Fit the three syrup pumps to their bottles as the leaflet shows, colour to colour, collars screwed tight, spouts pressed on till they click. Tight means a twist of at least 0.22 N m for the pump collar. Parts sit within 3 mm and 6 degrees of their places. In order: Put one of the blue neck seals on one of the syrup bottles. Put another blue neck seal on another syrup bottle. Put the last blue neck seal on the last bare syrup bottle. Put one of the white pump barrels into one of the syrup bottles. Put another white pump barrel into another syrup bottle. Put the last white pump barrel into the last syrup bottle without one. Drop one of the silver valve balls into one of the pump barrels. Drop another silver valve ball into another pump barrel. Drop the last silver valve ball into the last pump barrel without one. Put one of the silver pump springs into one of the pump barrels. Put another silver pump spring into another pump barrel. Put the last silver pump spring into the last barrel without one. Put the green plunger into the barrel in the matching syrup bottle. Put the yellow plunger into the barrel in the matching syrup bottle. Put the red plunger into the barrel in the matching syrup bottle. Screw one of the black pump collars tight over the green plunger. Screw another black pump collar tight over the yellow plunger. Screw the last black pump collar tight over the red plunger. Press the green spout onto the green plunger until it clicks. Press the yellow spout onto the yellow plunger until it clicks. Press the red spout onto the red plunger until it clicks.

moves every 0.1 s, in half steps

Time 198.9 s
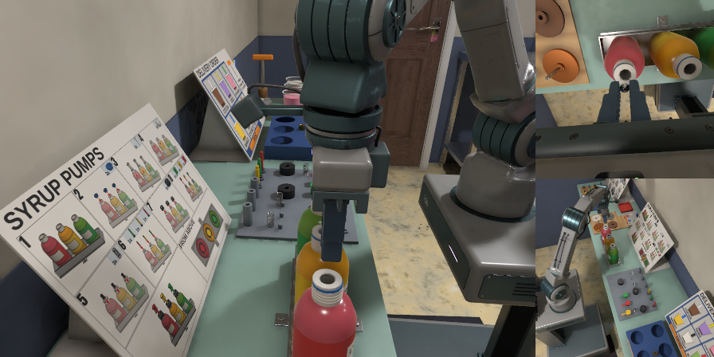C527 R517564335500600500510500600011e570489409

R501524503
hold
hold
hold
hold
R500510504
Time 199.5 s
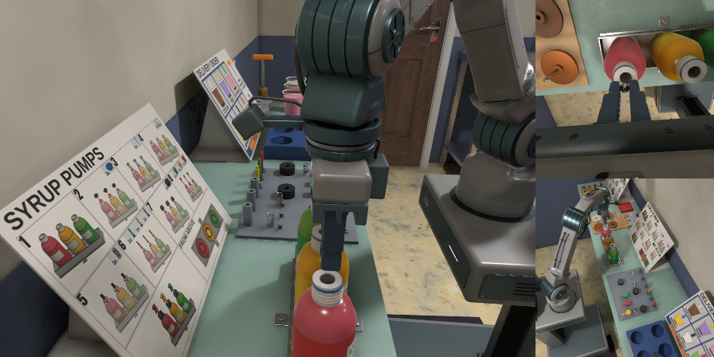C527 R517567335500600500510500600011e570489409

R501518507
R501524507
R500522504
R500520504
R501516503500500500509
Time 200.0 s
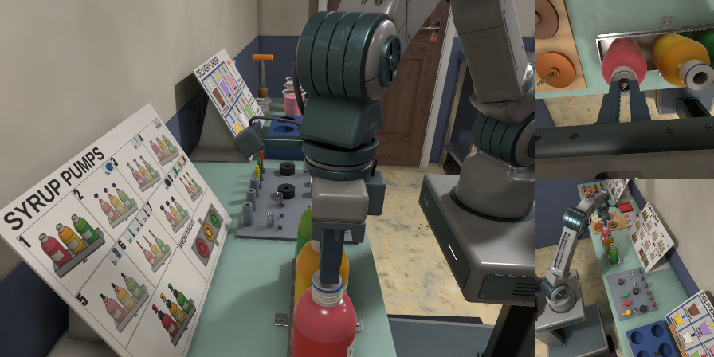C527 R517572335500600500510500600012e569490409

R500510504
hold
hold
hold
hold
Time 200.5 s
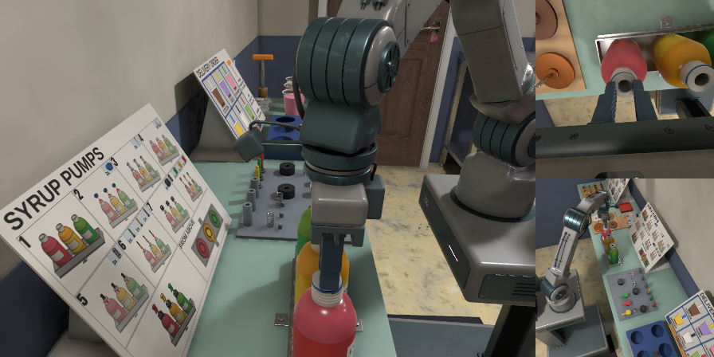C527 R517573335500600500510500600020e569490408

hold
R500484504
R499466506
R499442513
R497432525500500500508e495506491
R492440545
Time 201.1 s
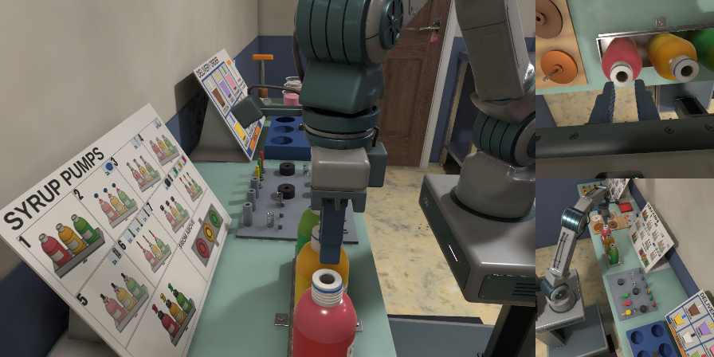C527 R517565336500600500510500600024e571488411

R489464567
R486496588
R482520600
R481538608
R480544610
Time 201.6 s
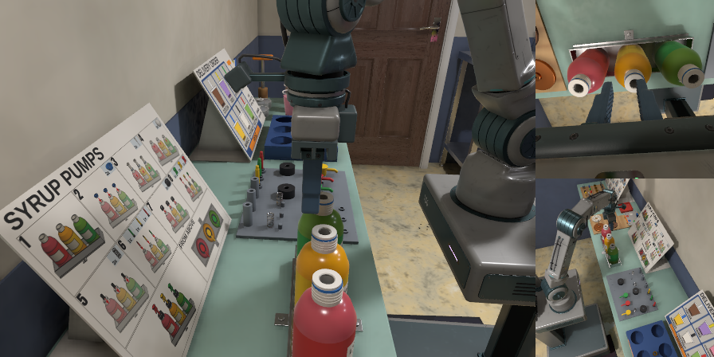C527 R514561355500600500510500600028e576482422

R480546610
R481546608
R481546608
R483546609
R480546610
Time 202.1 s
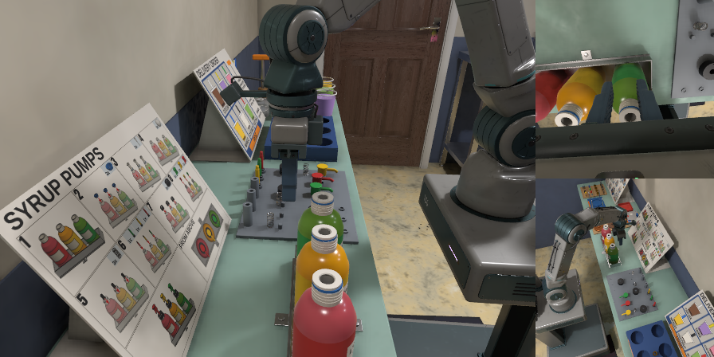C527 R509573382500600500510500600028e578480432

R481546608
R481548608
R483548609e474516528
R483552604
R482560595
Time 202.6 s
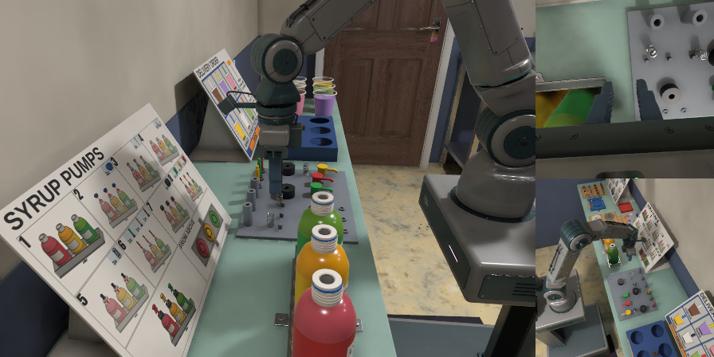C527 R504586412500600500510500600028e575482442

R487572571
R492578545
R498568523
R500548509
R500526504
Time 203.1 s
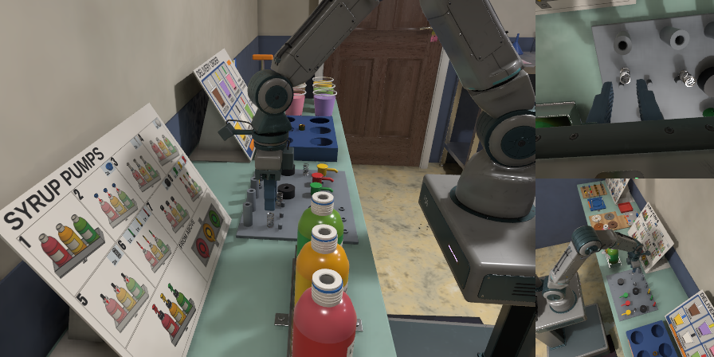C527 R502602422500600500510500600028e567488446

hold
hold
hold
hold
R501510503
R499520502
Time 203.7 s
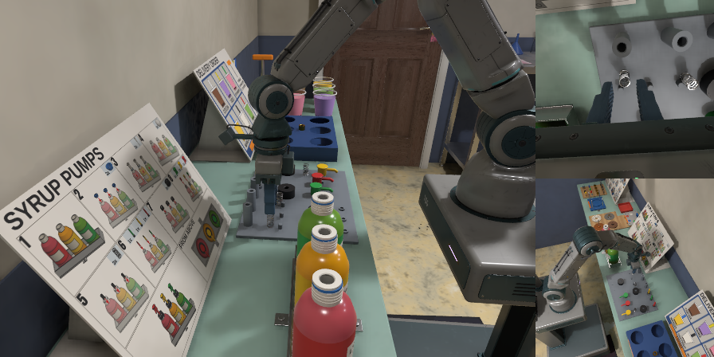C527 R502604422500600500510500600028e566488446

R499524502
R499522502500500500497
R501518503
R501516503500500500497
hold
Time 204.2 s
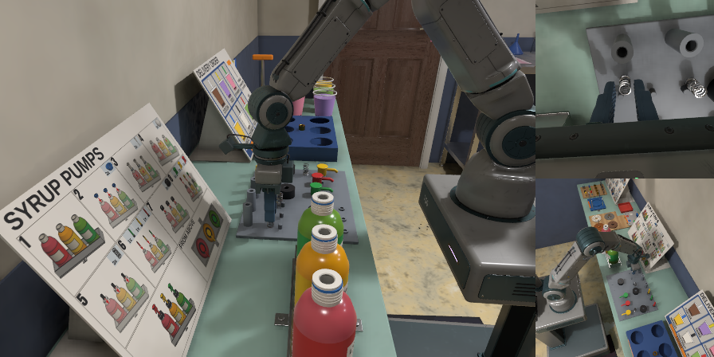C527 R502609422500600501510499600022e563490446

R501504503498500499497
hold
R500502504500500500497
hold
R499502502500500500497
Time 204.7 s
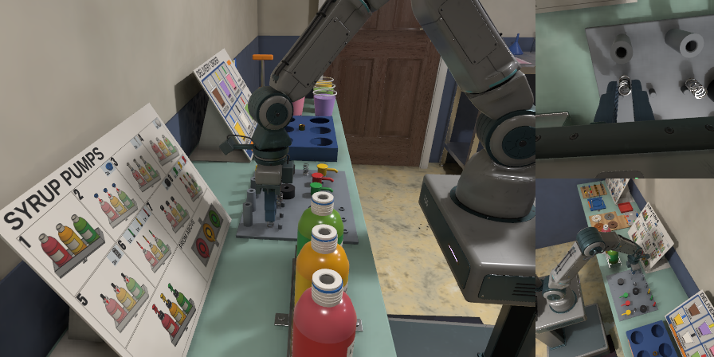C527 R502609422500600500510500600015e563490446

hold
R501502503500500500497
R501502503
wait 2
R501486503
R501466503
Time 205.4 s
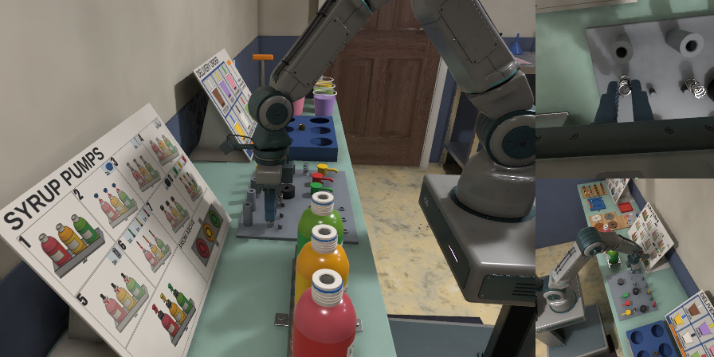C527 R502609422500600500510500600015e564490446

R501436498
R503416493
R508402482
R518398471
R525400456498498499500
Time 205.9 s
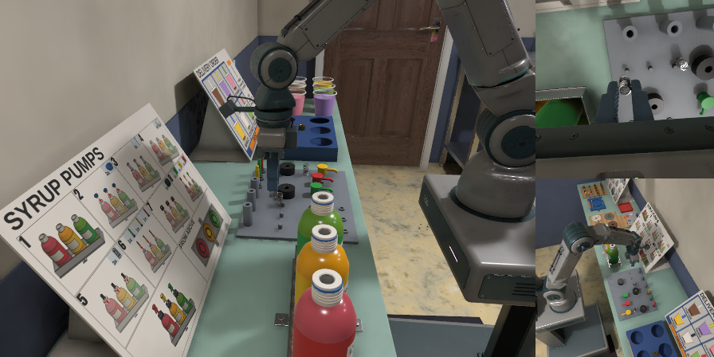C527 R503586418500600500510500600015e576482443

R531408442
R539422430
R541434420
R546442415
R546446415
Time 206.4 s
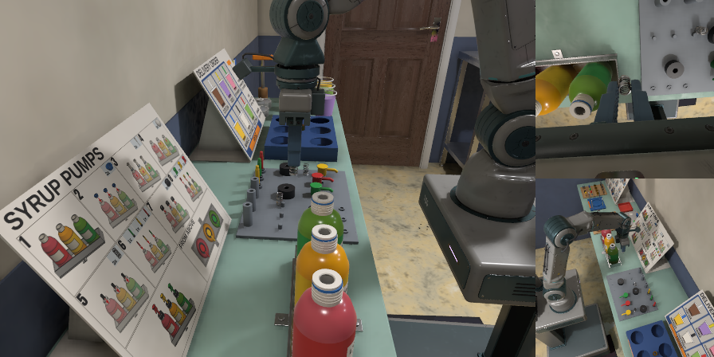C527 R513566399500600500509500600015e589475436

R543454421
R539464430
R529486447
R520508465
R510530483
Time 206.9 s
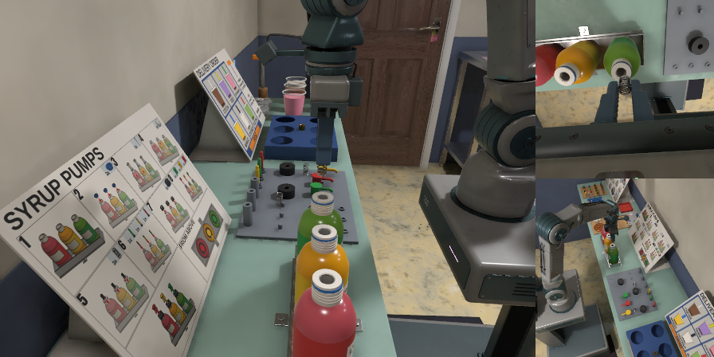C527 R522560383500600500509500600015e594474431

R503536497
R501526503
hold
hold
hold
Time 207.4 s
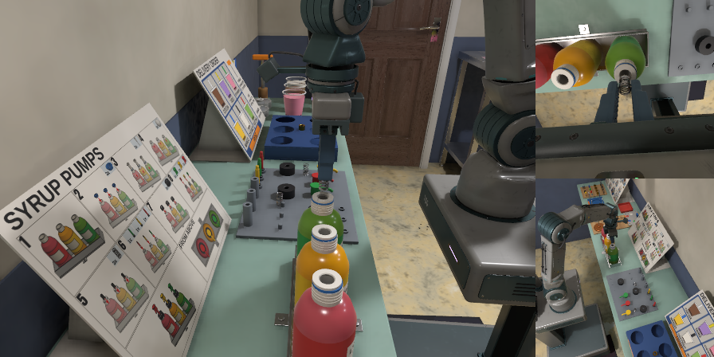C527 R522564382500600500509500600015e592475431

R500502504500500500492
R500506504500500500492
R500510504500500500493
R500512504e469510495
R500512504
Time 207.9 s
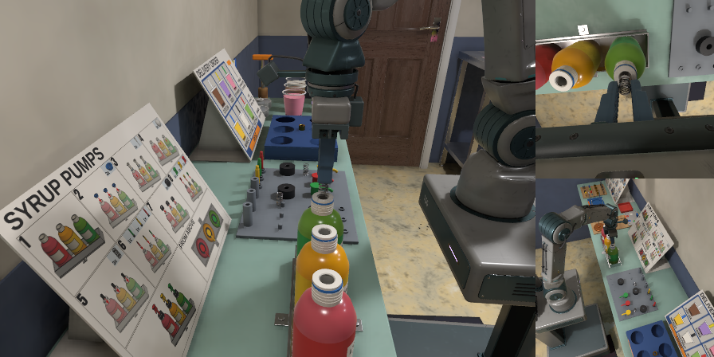C527 R522566382500600500509500600015e592475431

R500512504
R501512503
R503512503
R502512505
R500512504
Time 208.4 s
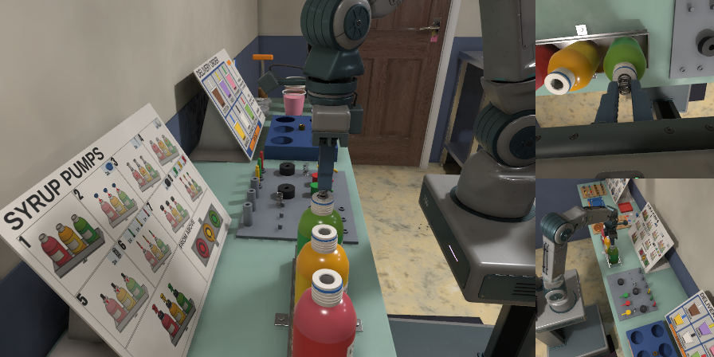C527 R522569382500600500509500600015e590475432

R498512504
R500512504
R502512505
R502512505
R500512504
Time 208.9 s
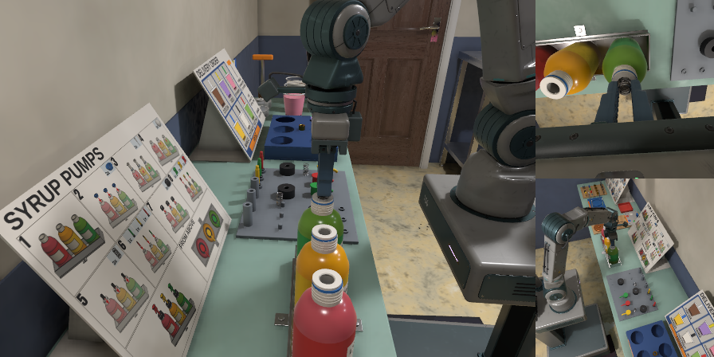C527 R522572382500600500509500600015e589476432

R501512503
R501512503
hold
hold
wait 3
R500500504500500500514
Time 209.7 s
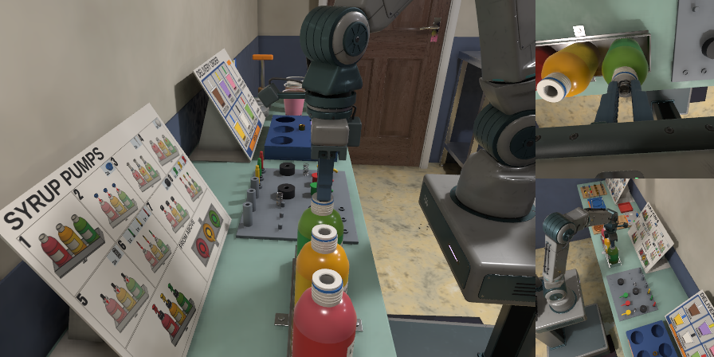C527 R522573382500600500509500600015e588476432

R500502504500500500509
hold
hold
R500492504
R499478506
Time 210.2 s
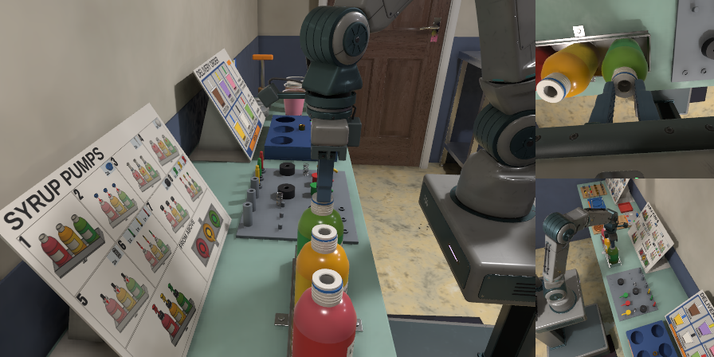C527 R522573382500600500509500600024e588476432

R497474516498496499500
R494484532498490499500
R487504556500484500504
R483522580500480500500
R477534597500476500500
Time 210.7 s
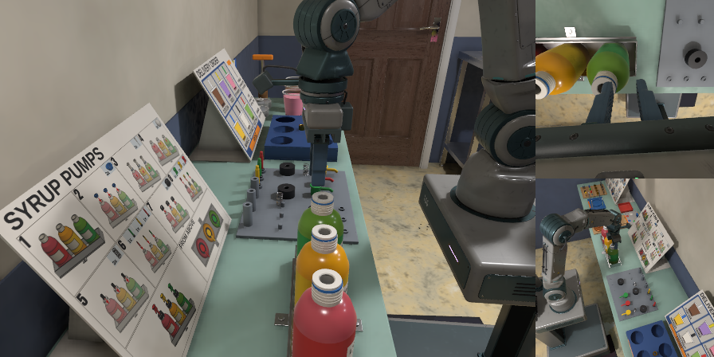C527 R520571392500600500499500600028e591475434

R474540609500472500500
R474542614500470500500
R473540615500470500500
R474540614500470500500
R474542614500470500500
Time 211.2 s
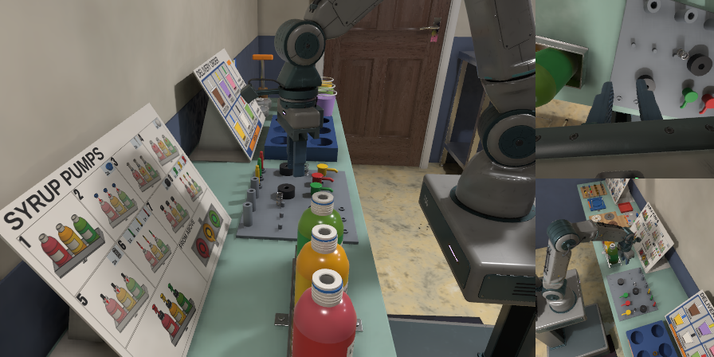C527 R513581419500600500474501597028e586477443

R473544611500472500500
R475548607502472501500
R478560589502472501500e458528538
R486574564500474500500
R491574538500480500500
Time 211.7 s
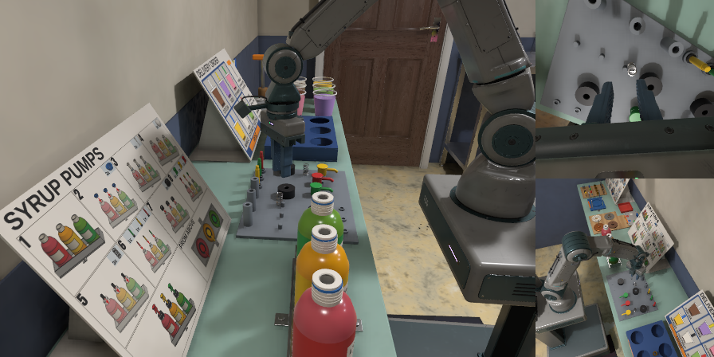C527 R508592441500600500453500588028e577484457

R497560516502486501500
R500538504501492503500
R501518503
hold
hold
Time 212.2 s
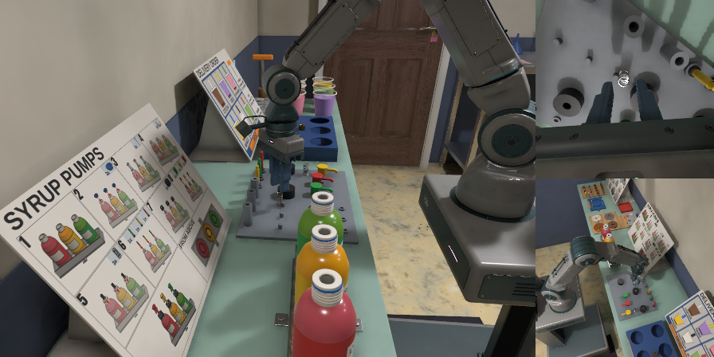C527 R507603445500600500445500584028e573487459

hold
R500510500
R500520500
R500524500
R502522501501500498497
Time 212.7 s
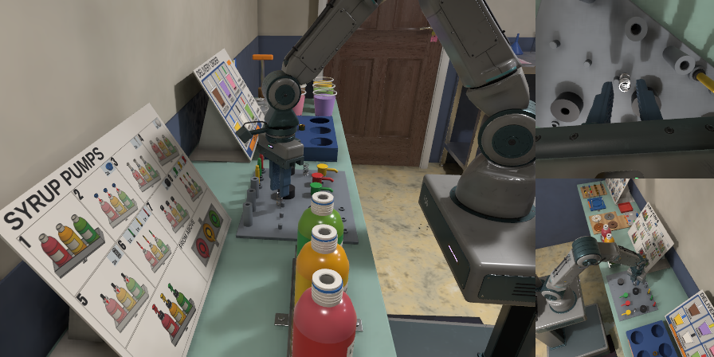C527 R507606444500600500445500584028e571488459

R501518503
R501516503500500500497
hold
R501506503498500499497
hold
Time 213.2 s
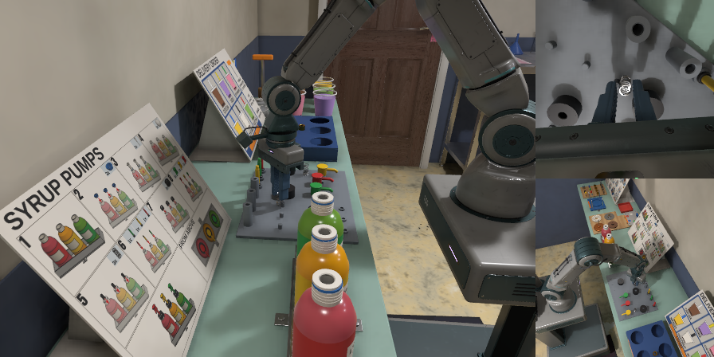C527 R507609444500600500445500584019e569489460

R499502502500500500497
hold
R501500503500500500497
hold
R501502503500500500497
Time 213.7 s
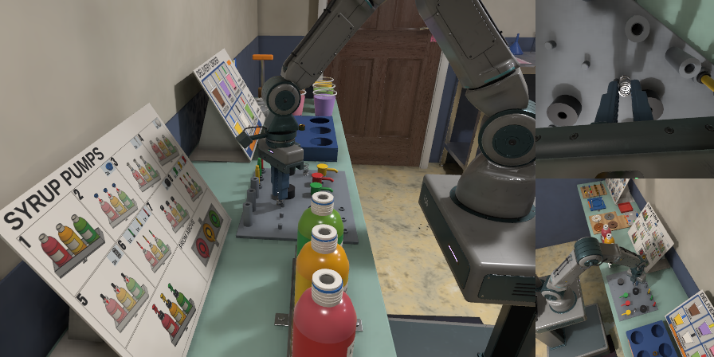C527 R507609444500600500445500584014e569489460

hold
R499502502
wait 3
R501484503
R499464502
R501434498
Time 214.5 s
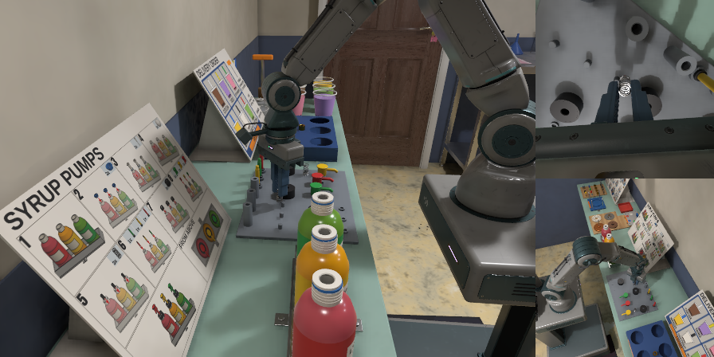C527 R507606444500600500445500584014e571488459

R502414490
R503400475
R507398457
R510408436
R513420420498500499500
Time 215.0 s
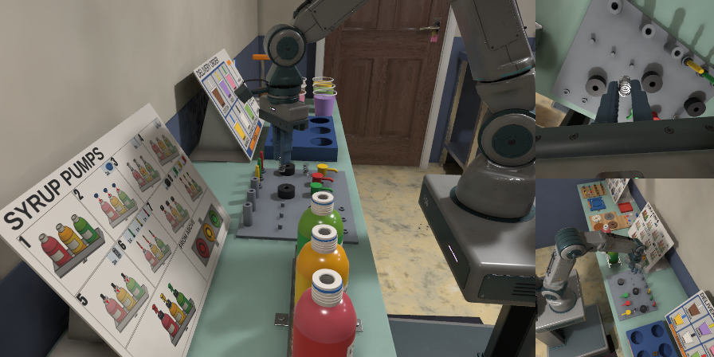C527 R508583437500600500445499584014e584479451

R516438404
R517450397
R517460391
R517464391
R518464389
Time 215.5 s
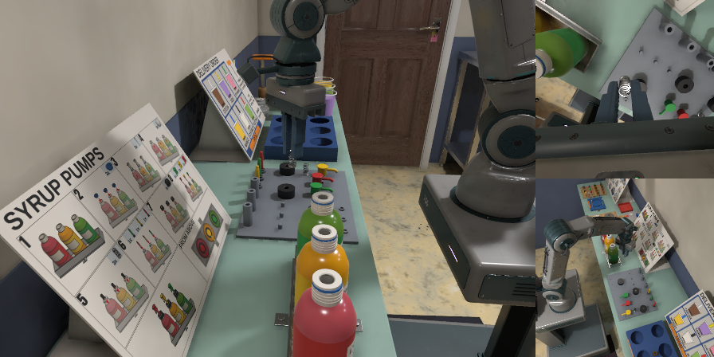C527 R512569411500600500445500584014e589476441

R518464389
R518464389e464512468
R519466392e458514467
R518466394
R518466394
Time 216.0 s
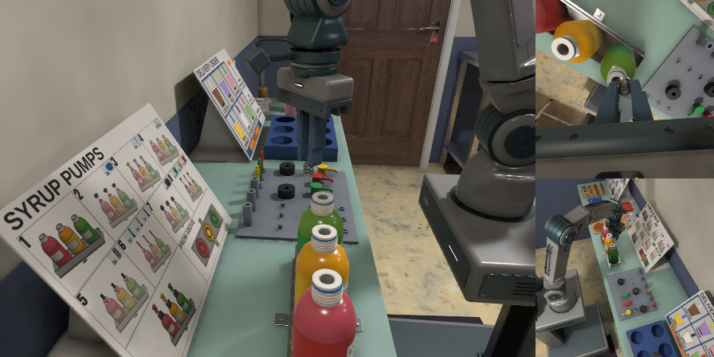C527 R516558380500600500445500584014e586476434

R516476399
R514490414
R510518436
R508542460
R504552482
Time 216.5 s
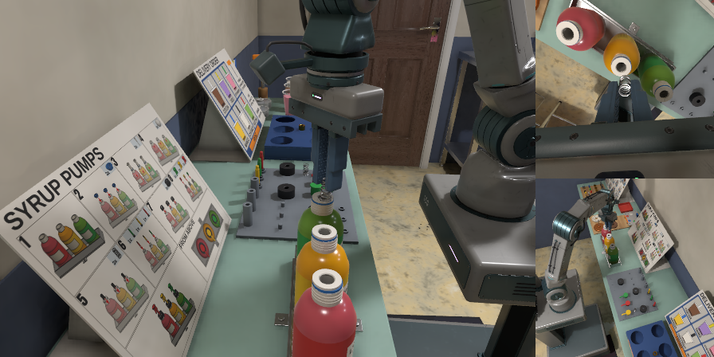C527 R520558359500600500445500584014e579480427

R502544496
R501526503
hold
hold
hold
hold
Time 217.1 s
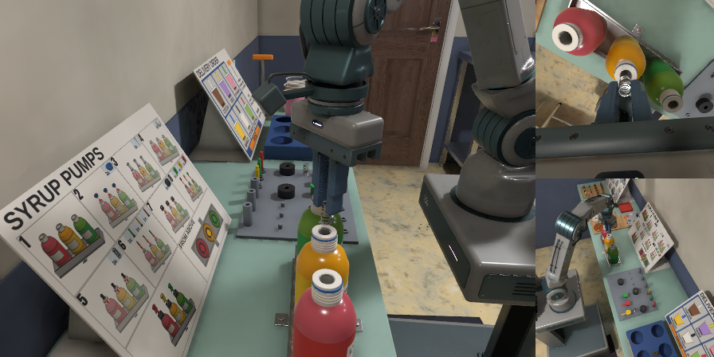C527 R520564358500600500445500584014e577481426

hold
R500504504500500500493
R499508506500500500493
R499512506498500499493
R500512504
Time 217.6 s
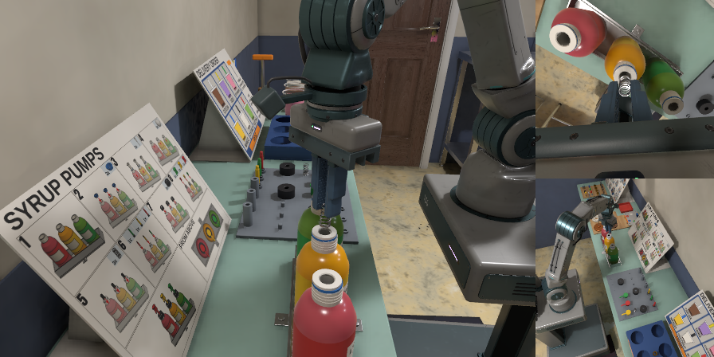C527 R520566358500600500445500584014e577481426

R500514504
R500514504
R500514504
R501512503
R501514503
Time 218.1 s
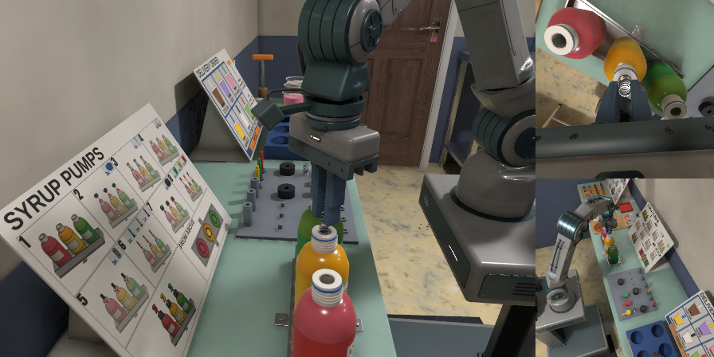C527 R519569358500600499445500584014e576482426

R500514504
R500512504
R500512504
R500512504
R500514504
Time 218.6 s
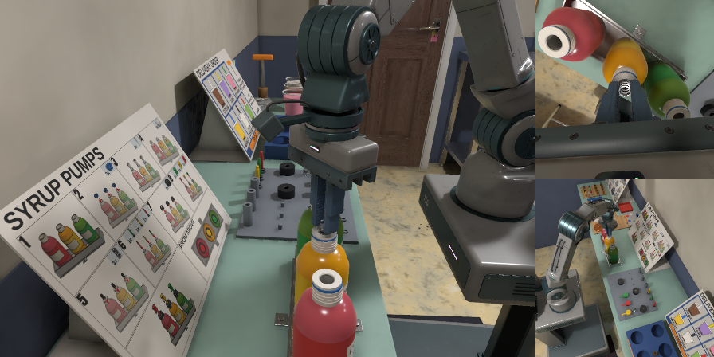C527 R519572358500600499445500584014e575482426

R502510505
hold
R500502504
hold
hold
R501500503500500500515
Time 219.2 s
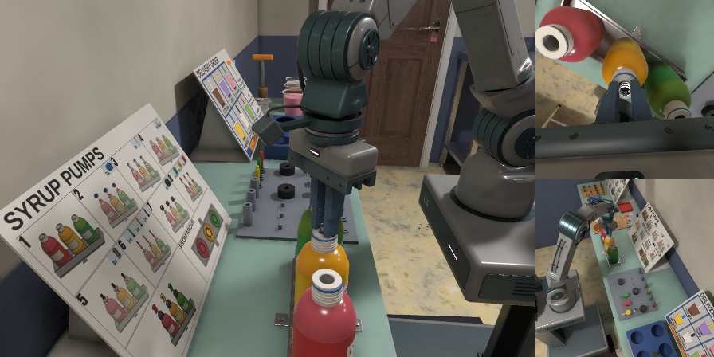C527 R519573358500600499445500584014e574483426

R501500503500500500510
hold
hold
R500492504
R500476504
